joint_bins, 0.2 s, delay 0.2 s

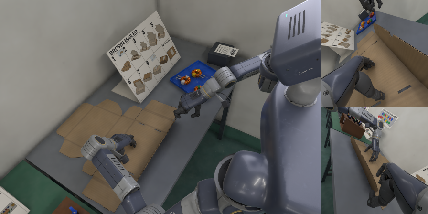R joints 85 70 -113 133 46 -38 18, 364 -127 94, 19 17 -97, 71 65 25, 29, tips 16 16 107, 16 77 108, 6 43 74, -10 40 66, -21 39 60. L joints 27 51 -54 64 75 -85 -71, 532 98 15, 1 -1 -100, 3 100 -1, 89, tips 15 6 124, 21 -98 125, 3 -98 124, -12 -99 122, -28 -99 105. Torso joints 560. Base. Camera 105 477 922, 35 -56 -75, -88 -47 -6

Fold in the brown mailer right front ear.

130 129 126 129 124 130 131 77 128 128 128 128 128 128 128 128 128 128 128 128 128 128 128 128 128 128 129 128 128 129 231 128 128 128 128 128 128 128 128 128 128 128 128 128 128 128 128 128 128 128
